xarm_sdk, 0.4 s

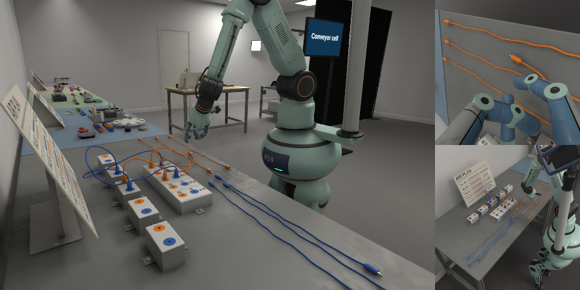R 329 -215 109, -3 -59 -80, 33 75 -57, 27, tips 0 28 102, 15 9 147, -15 9 146. Base. Camera 827 714 390, -53 -79 -30, -83 55 1
arm.set_servo_cartesian([329.3, -215.3, 108.6, -144.8, 9.9, 163.5])
arm.set_gripper_position(159)
arm.move_thumb(0.0, 28.5, 102.5)
arm.move_index(15.3, 8.8, 146.9)
arm.move_middle(-15.2, 9.1, 146.1)
base.move(0.0, 0.0, 0.0)

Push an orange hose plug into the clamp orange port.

arm.set_servo_cartesian([319.2, -228.2, 50.4, -138.5, -0.1, 174.0])
arm.set_gripper_position(157)
arm.move_thumb(0.0, 28.4, 102.3)
base.move(-0.1, 0.1, 0.0)
